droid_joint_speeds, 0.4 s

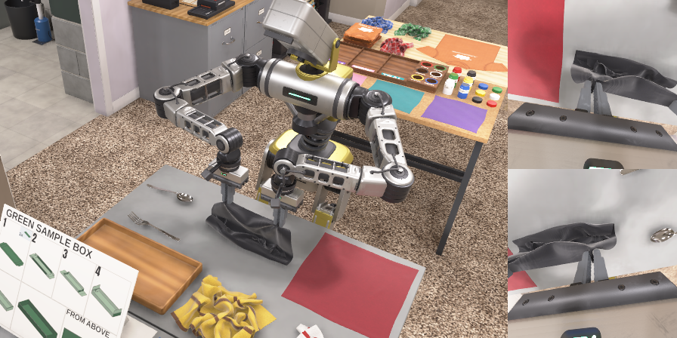R joints 81 28 -86 106 -97 92 -104, 403 -71 944, 0 0 -100, 0 -100 0, 7. L joints 77 35 -81 108 81 -95 72, 407 108 944, 0 0 -100, 0 -100 0, 7. Torso joints 431. Base. Camera 1433 566 1952, -71 -38 -59, -50 86 5

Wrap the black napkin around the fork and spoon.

[-0.03, -0.13, -0.03, -0.48, -0.05, -0.08, -0.34, 0.94, -0.02, -0.16, -0.01, -0.48, -0.07, 0.07, -0.32, 0.94, 0.000, 0.000, 0.000, 0.000]
